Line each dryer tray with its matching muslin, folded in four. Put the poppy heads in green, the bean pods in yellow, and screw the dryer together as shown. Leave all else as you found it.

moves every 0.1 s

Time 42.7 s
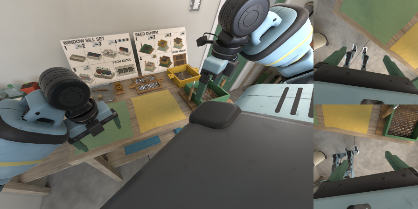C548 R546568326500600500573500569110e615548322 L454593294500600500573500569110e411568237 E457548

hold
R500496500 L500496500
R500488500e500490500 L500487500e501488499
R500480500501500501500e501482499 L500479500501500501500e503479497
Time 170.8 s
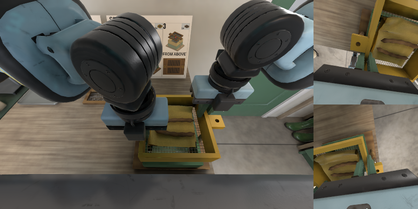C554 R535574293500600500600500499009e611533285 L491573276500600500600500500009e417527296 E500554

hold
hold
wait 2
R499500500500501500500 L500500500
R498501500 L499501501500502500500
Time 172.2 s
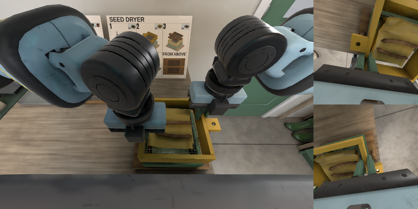C554 R534578293500600500600500498009e610535285 L491578277499600500600501498009e416530296 E500554

R500506500 L501505500
R499506500 L501505500
R499506500 L500505500
R499506500 L501505500
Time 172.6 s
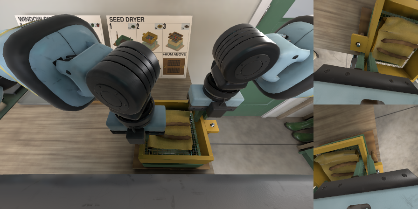C554 R534581293499600500600501498009e611537285 L491580277499600500600501498009e416531297 E500554

R499506500 L501505500
R500500500500500500500 L500499500500500500500
hold
R499498500500500498500 L500499500500500498500
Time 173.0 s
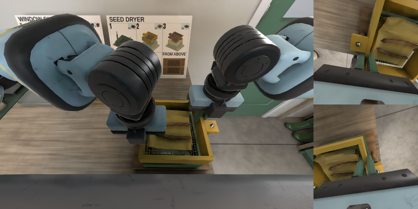C554 R534581293499600500600501498009e611537285 L491580277499600500600501498009e417531297 E500554

L500500500
hold
hold
hold
R500498501 L501497500
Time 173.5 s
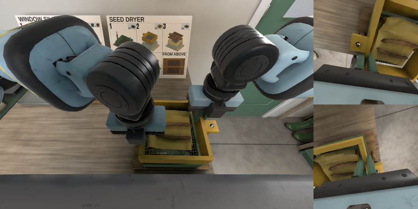C554 R534581293499600500600501498009e611537285 L491580277499600500600501498009e416531297 E500554

R500496501 L501495500
hold
R500500501 L501500500
R500503501 L501503501
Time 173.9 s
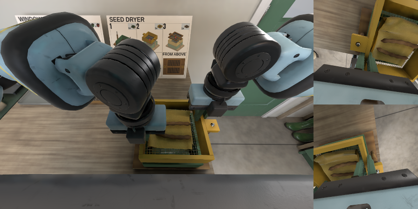C554 R534580293500600500600500499009e611536285 L491580277499600500600501499009e417531297 E500554

R500505500 L501504501
R500506500 L501505501
R500506500 L501506501
R500499500500500499500 L500499500
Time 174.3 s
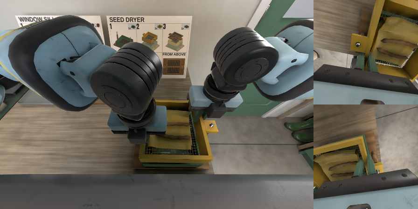C554 R534582293498600501600502499009e611538285 L491580277498600500600502498009e417531297 E500554

L501499500
hold
hold
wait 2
R500500501500500499500
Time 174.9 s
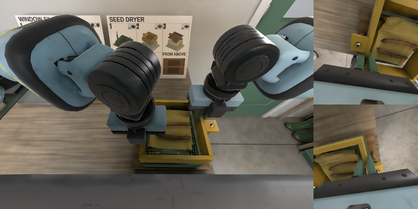C554 R534581293499600501600501499009e611537285 L491580277499600500600501498009e417531297 E500554

R500501501 L501500502
R499502501 L500500502
R499502501500501499500
R498502500 L499501501
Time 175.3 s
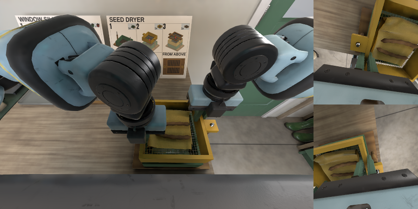C554 R534581293499600500600501499009e611537285 L491580277499600500600501499009e417531297 E500554

L499501500
R499501499 L500500500
R500502499 L501500499
R500502498
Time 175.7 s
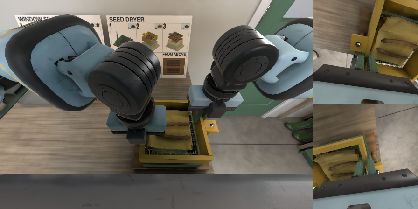C554 R534581293499600500600501499009e611537285 L491580277499600500600501498009e417531297 E500554

R501501498 L502501499
R501501499 L503501499500500498500
R501501501 L502500500
L502499501
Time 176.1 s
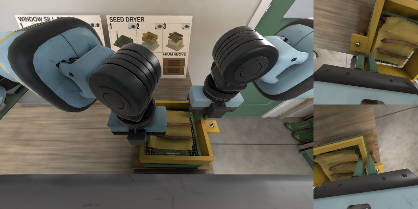C554 R535582293500600500600500499009e611537285 L491581277499600500600501499009e417532297 E500554

R501502501 L502499502
R500501501 L501500502
R499501502
L500501502
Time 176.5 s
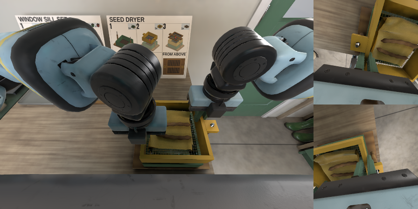C554 R535582293500600500600500499009e611538285 L491581277499600499600501499009e417532297 E500554

R498502501 L499501502
L499501502
R499501500 L500501500
hold
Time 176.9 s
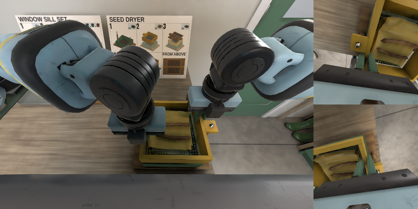C554 R534582293500600500600500499009e611538285 L491582277500600500600500499009e416532297 E500554

L501500500
R500500500
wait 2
R500501500 L501500500
R500503499 L501502500
R500505499 L501504500
R499506500 L501505500
